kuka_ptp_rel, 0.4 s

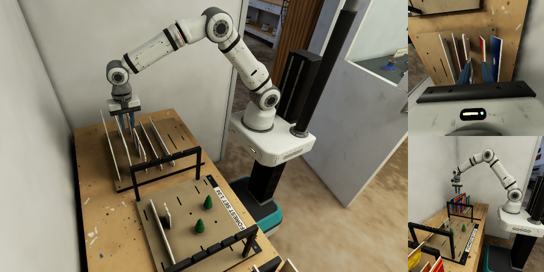R joints 11 37 82 0 62 -99, 661 -115 263, 0 0 -100, 100 -4 0, 26. Torso joints 580. Base. Camera 776 647 816, -41 -66 -63, -87 49 6

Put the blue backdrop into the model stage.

PTP_REL {A1 5.89, A2 10.36, A3 -17.53, A4 0.02, A5 7.18, A6 -5.89}
